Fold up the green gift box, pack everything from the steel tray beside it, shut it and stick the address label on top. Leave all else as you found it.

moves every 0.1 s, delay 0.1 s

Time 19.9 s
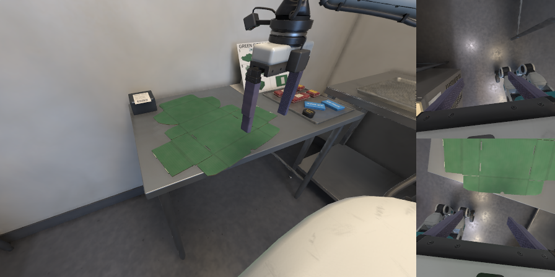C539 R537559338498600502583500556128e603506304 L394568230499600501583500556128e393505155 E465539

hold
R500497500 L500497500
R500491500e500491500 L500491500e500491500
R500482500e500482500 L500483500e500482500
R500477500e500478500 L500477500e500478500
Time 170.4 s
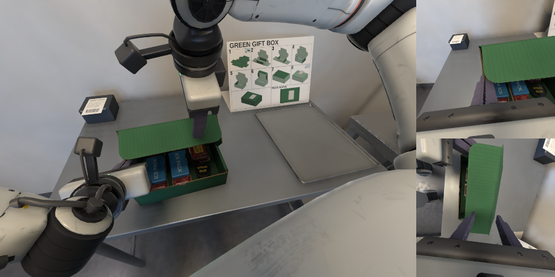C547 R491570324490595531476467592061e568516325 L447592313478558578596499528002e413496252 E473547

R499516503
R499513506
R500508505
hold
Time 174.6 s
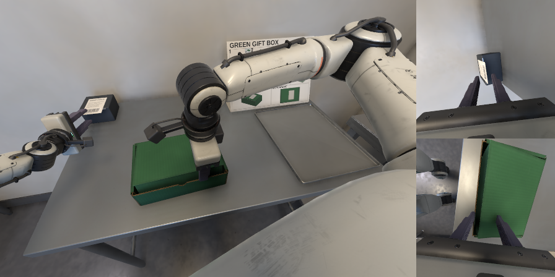C547 R494601314495600508475491596062e568531328 L382603375482528594505596472034e387548245 E473547

R500508500489500497500
R500509500494500498500
R500507501497500499500
Re499499500 L500501501
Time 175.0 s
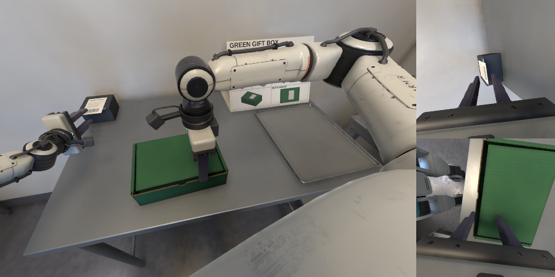C547 R494603314499600493475506597061e567534328 L382602375482528594505596472034e387548245 E473547

hold
hold
hold
hold
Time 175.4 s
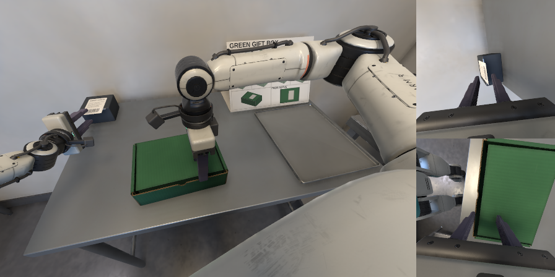C547 R494603314499600494475506597061e567533328 L382603375482528594505596472034e387548245 E473547

L500501501
R500505500
hold
L500501501
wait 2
R499492504499501500468 L497504512
R499480508499503500500 L495506522
R501477514499513499500 L496507524
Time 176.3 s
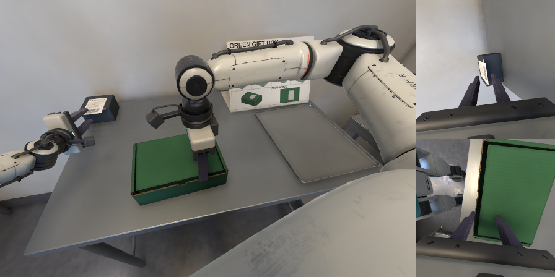C547 R494601315499600493476506597062e568531328 L381604379482528594505596472034e391551249 E473547

R503482517500523499500 L496505519501500500466
R504489519502529499500 L498504511
R505494519502531499500 L499501504
R505497519501531499500e508495498 L500497501
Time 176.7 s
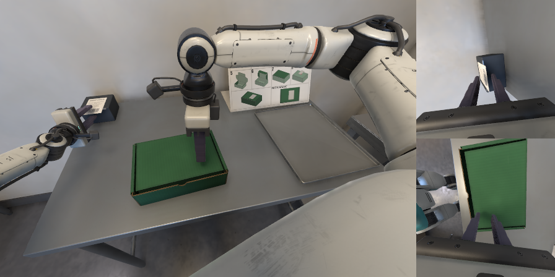C547 R495594322498600495512506599029e571529327 L380606386482528594505596473013e397556253 E473547

R505498519501531499500e506494498 L500493501
R504498519502531499500 L500488500
R505497519502530499500 L501476499e493473499
R506496518502530499500 L502468495
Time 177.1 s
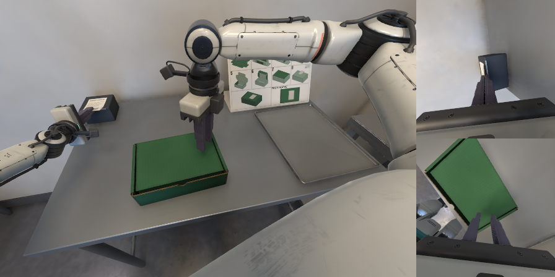C547 R498593330498600497557504582029e573527326 L380601386482528594505596473000e395549253 E473547

R506497518502531499500 L502464492
R505497518502531499500 L502467485
R505497518502530500500e501496499 L503470480
R504498515501526500500e501495499 L503474481
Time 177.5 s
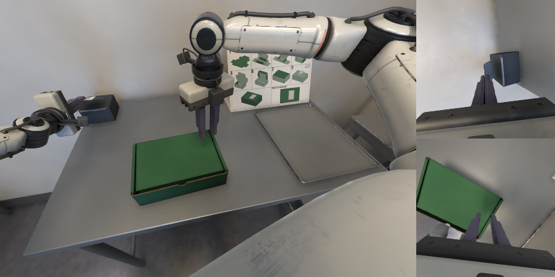C547 R500591338499600501588501548029e574526326 L381586381482528594505596473000e389533247 E473547

R503498512501520500500 L503479485
R501499507501510500500 L502489492
hold
R500501501500500500500
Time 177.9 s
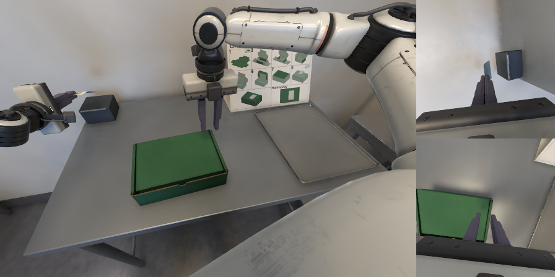C547 R501591343499600502597501525029e574525326 L382579375482528594505596473000e387528244 E473547

hold
hold
R500500499
L500499500
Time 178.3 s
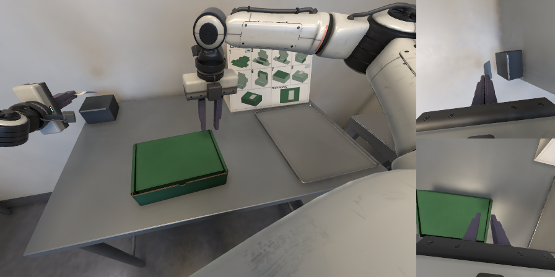C547 R501591343499600502597501525029e574525326 L382579375482528594505596473000e387528244 E473547

hold
hold
hold
B495500500
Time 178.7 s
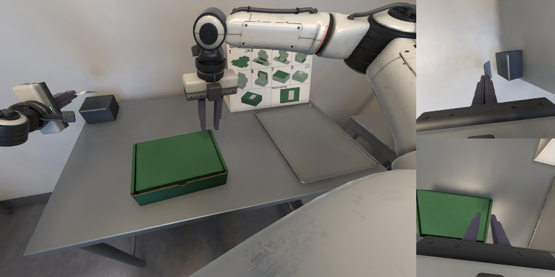C547 R501591342499600502597501525029e575525326 L382579375482528594505596473000e387528244 E473547

B483500500
B469500500
B461500500
B463500500
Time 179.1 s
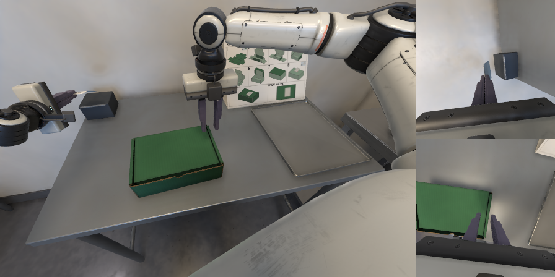C547 R501591343499600502597501525029e574525326 L382579376482527595505596473000e386528244 E473547

L500500500 B476500500
hold
hold
hold
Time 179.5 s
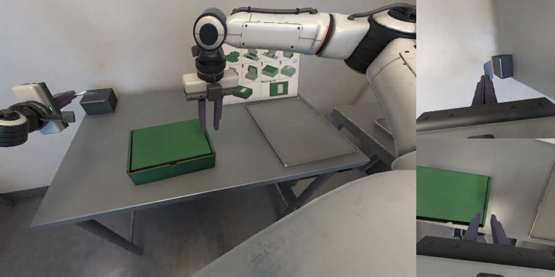C547 R502591342499600502597501525029e575525326 L382579375482528594505596473000e387527243 E473547

hold
hold
hold
hold
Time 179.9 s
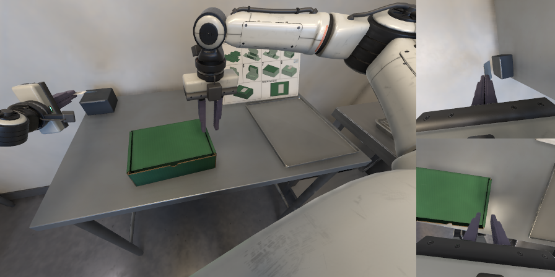C547 R501591342499600502597501525029e575525326 L382579375482528594505596473000e387527243 E473547

L513500494e497502497
L528500488e496499494
L539500484500499500500e500493498
L545500482e503491502
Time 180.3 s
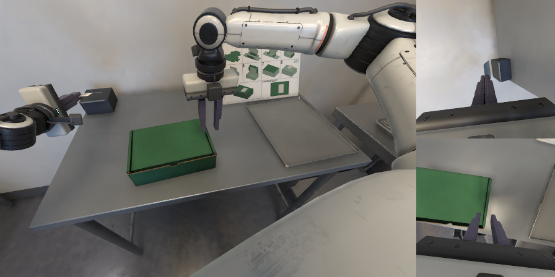C547 R502591342499600502597501525029e575525326 L393578371482527594506596473000e386526242 E473547

L549501481e505493505
L549502481500499500500e507493507
L549501481e510495511
L549500481e512495513
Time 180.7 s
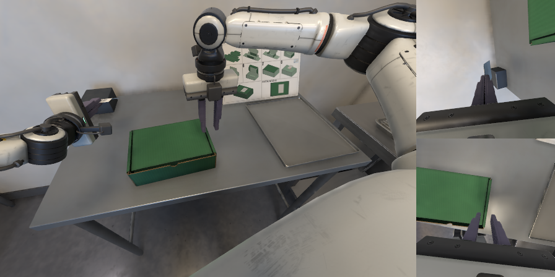C547 R502591342499600502597500525029e574525326 L415579362481528594506596473000e389523245 E473547

L549501480500499500500
L549503480
L549504480
L548503479e524503522
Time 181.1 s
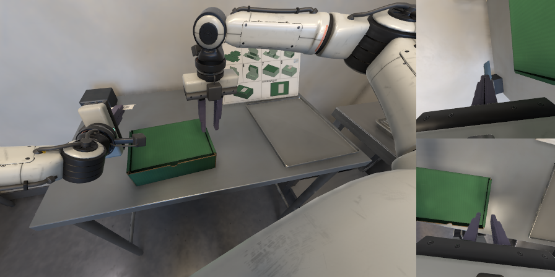C547 R501591342499600502597501525029e574525326 L434580354480528594506596473000e394523251 E473547

L548502481500499500500
L548500483
L548501482
L548502481500499500500e537509523
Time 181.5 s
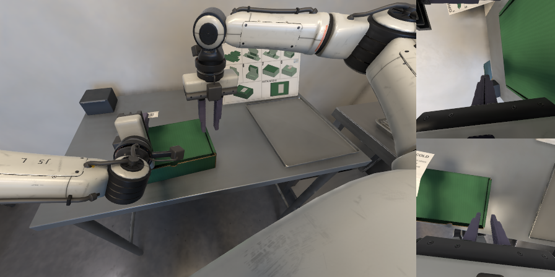C547 R501591342499600502597500525029e574525326 L455580345479528594506596473000e405525260 E473547

L546508482e540511522
L541515484e537516518
L525529487e526524512
L510540490e517529508
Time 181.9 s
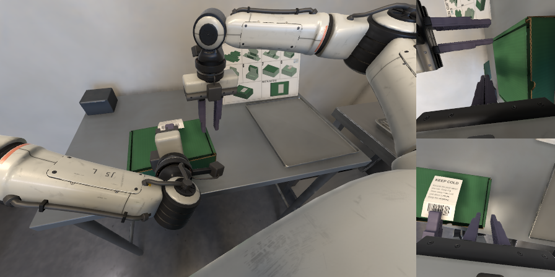C547 R501591342499600502597500525029e574525326 L474585338478528594506596473000e421530270 E473547

L504537492e512525504
L503528493
L502515496
hold
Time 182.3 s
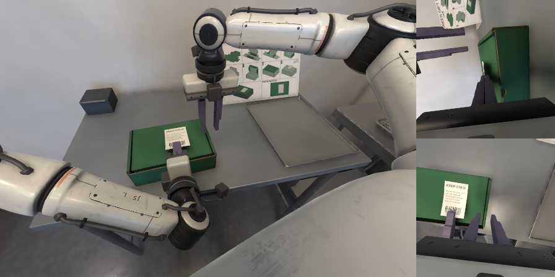C547 R501591342499600502597501525029e574525326 L476600334478527594506596473000e427542272 E473547

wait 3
L499500500
hold
L499500501
hold
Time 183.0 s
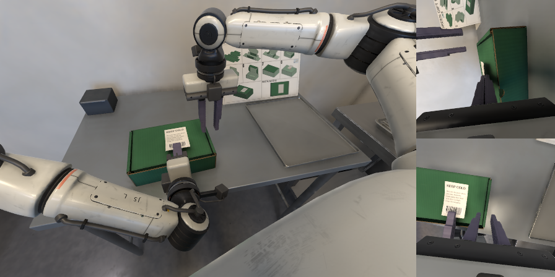C547 R501591342499600502597501525029e574525326 L476600334478528594506596473000e427542272 E473547

hold
L500500500
R493501503
R480504507
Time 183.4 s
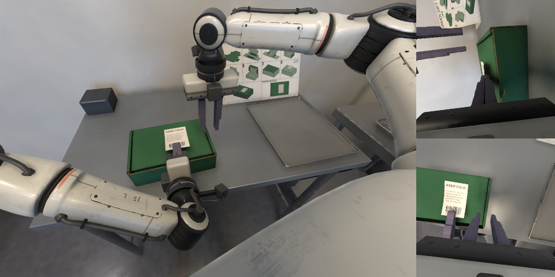C547 R500591343499600502597501525029e573526326 L475600334478528594506596473000e427542272 E473547

R468507512
R460508517
R457509518
R456511516
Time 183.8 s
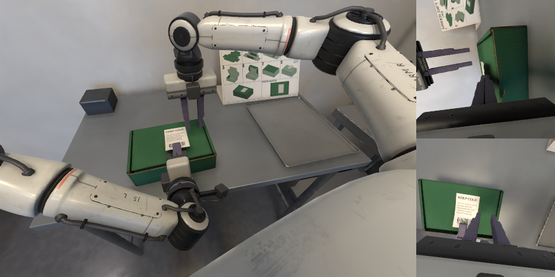C547 R484595350499600501597500525029e556528328 L475600334478528594506596473000e427542272 E473547

R462513510
R472518503
R484519499e483506499
R493516499
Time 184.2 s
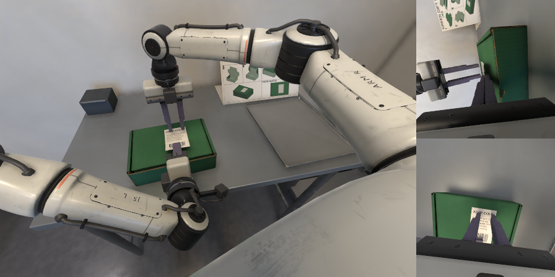C547 R472601352500600501597500525029e543531328 L475600334478528594506596473000e427542272 E473547

R499512500 L500500500500500500514
R500511500 L500500499500500500508
R500513501
hold
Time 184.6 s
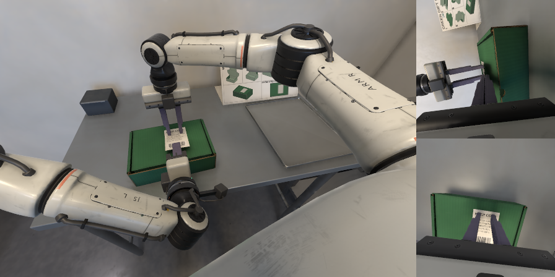C547 R471604352499600503597501525029e541532328 L475600335478527594506596474014e426542272 E473547

L501501496
L501499493
L502498491
L502498490
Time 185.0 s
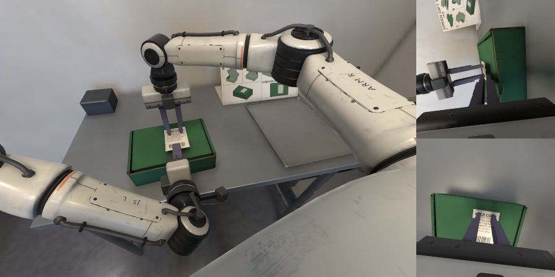C547 R471604353499600504597501525029e542532328 L476600332478527594506596473007e427542272 E473547

L503499489
L503499489
L503498489
L503498489
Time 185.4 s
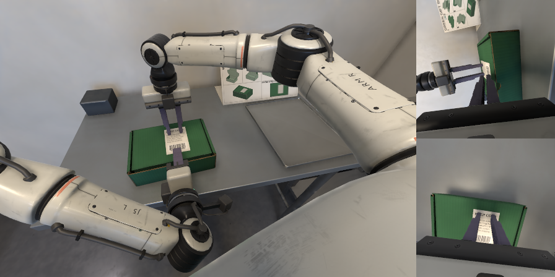C547 R471604353499600504597500525029e542532328 L477598326478527594506596473007e428543273 E473547

L502499492
L500500497
hold
hold
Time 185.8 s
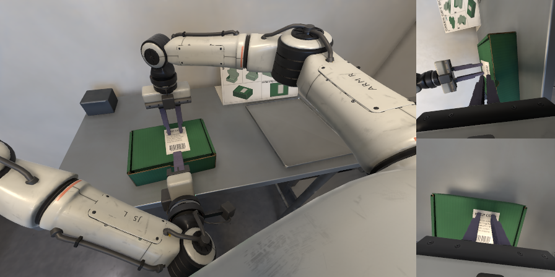C547 R471604353499600504597500525029e542532328 L478598323478527594506596473007e428544273 E473547

hold
hold
L499501502
L499502503
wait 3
L496501497500508500500e487488497
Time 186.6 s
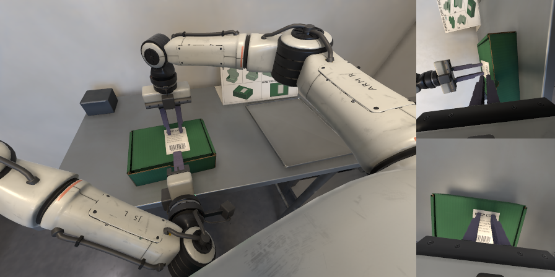C547 R471604353499600504597500525029e542532328 L478598324478527594506596473007e428544273 E473547

L492501493500517500500e472477493
R500513499498500499500 L488503489500523500500e459472485
L487504487499526500500e443478473
L487503486499528500500e430485458
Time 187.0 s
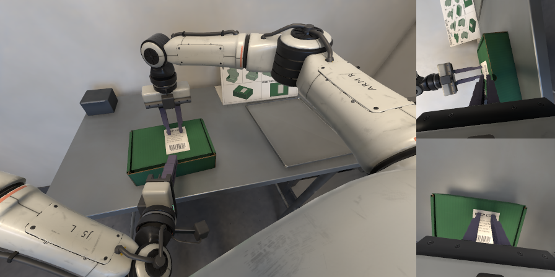C547 R470603353499600504597500525029e541532328 L474598319509527596497596473007e410534266 E473547

L487502486500529499500e429489445
L488502486500529499500e435494435
R501512498 L489504486500527500500e444503431
R501510498 L490516489500521501500e462523443
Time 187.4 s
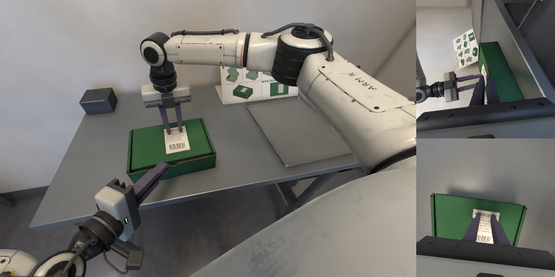C547 R471603353499600504597500525029e542532328 L469599311547527584487596477007e382532239 E473547

R501509497e500504500 L492528495499513501500e478535461
R503509490e503502501 L493527504499506500500e490532479
R505509483 L495519511e497524491
R506509477 L497510508e499513496
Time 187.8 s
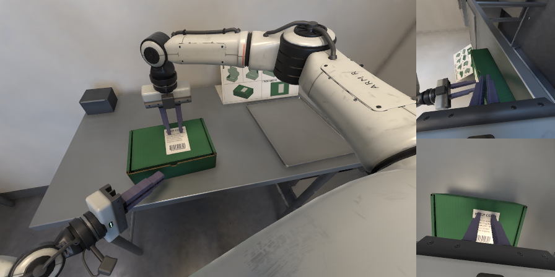C547 R471603351499600504597500525029e543531328 L467608311557527577484596478007e377542229 E473547

R507509476
R507509476 L499500501500500500500
R507509476
R507510476
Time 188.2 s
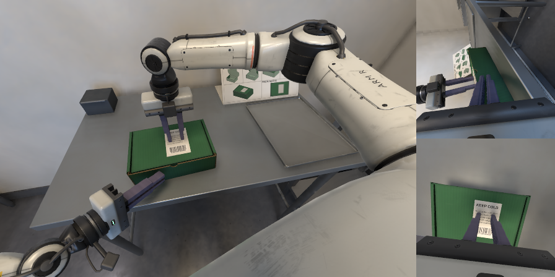C547 R473604342498600504597501525029e547531329 L466610312557527577484596478007e377546228 E473547

R508510475
R508510476
R507510477
R505510485
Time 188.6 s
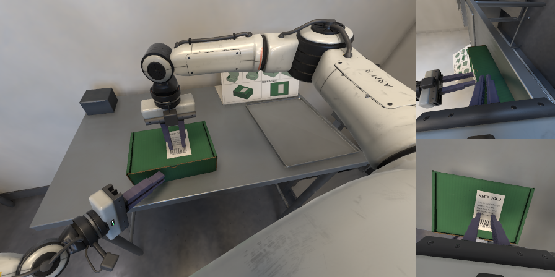C547 R475604335498600505597501525029e550530329 L466610312557527577484596478007e377546228 E473547

hold
hold
hold
R504495494
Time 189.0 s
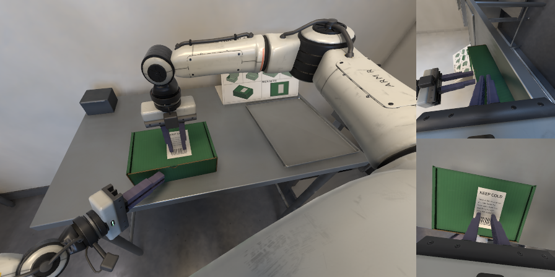C547 R476604333499600504597500525029e550530329 L466610312557527577484596478007e377546228 E473547

R507481495497500499540e506489499 L499499502
R515468504499501500540e517483498 L493491496e494500483
R527465508499500500540e527484498 L485482488500500500540e487500463
R536467509499500500540e535487497 L478475480500500500540e484499445
